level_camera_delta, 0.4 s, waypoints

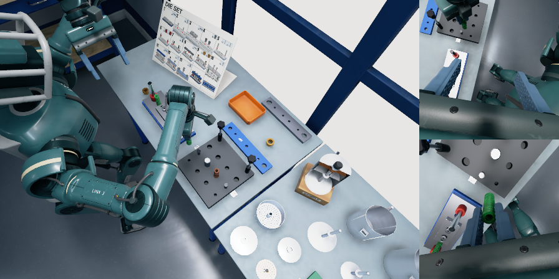R -72 749 426, 1 100 0, -10 0 -100, 19. L -274 512 506, 32 85 -41, -78 0 -62, 82. Base. Camera 1808, 0 88 48, 100 -1 0

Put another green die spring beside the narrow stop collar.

R420520585501549501481 L500500500
